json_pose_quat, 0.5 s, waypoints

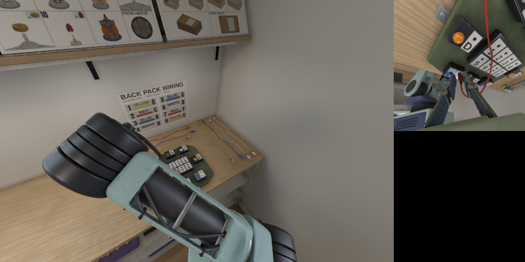R 293 298 78, -10 -56 -82, 99 -14 -3, 21. Head 2 42. Camera 4 139 683, 74 3 -67, 4 -100 0
{"arm": {"position": [0.293, 0.298, 0.078], "rotation": [0.187, 0.718, 0.629, -0.235], "gripper": 0.021}, "head": [0.041, 0.733]}

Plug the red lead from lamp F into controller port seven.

{"arm": {"position": [0.302, 0.339, 0.127], "rotation": [0.127, 0.769, 0.600, -0.178]}, "head": [0.041, 0.731]}
